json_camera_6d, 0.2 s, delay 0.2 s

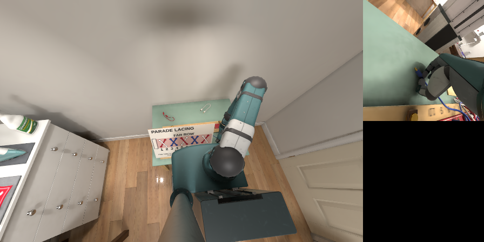R 302 151 1010, -10 43 90, -34 83 -43, 0, tips 18 34 107, 19 55 108, 6 43 74. Base. Head -6 63. Camera 965, 0 -45 -89
{"arm": {"position": [0.302, 0.151, 1.010], "rotation": [0.934, 0.351, -0.064, -0.343, 0.834, -0.433], "gripper": 0.000, "thumb": [0.018, 0.034, 0.107], "index": [0.019, 0.055, 0.108], "middle": [0.006, 0.043, 0.074]}, "base": [0.000, 0.000, 0.000], "head": [-0.098, 1.101]}

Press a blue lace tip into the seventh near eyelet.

{"arm": {"position": [0.303, 0.150, 1.012], "rotation": [0.934, 0.353, -0.063, -0.344, 0.835, -0.429], "gripper": 0.000, "thumb": [0.018, 0.031, 0.107], "index": [0.020, 0.048, 0.107], "middle": [0.006, 0.043, 0.074]}, "base": [0.000, 0.000, 0.000], "head": [-0.099, 1.100]}
